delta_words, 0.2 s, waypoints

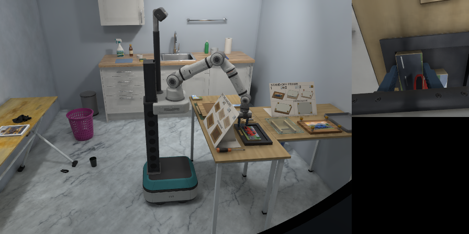R 527 960 1810, 0 100 0, 100 0 7, 49. Base. Camera 1802, 0 44 90, 100 0 0

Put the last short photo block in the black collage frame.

R right 0 tipaway 0 open 14 B500500500
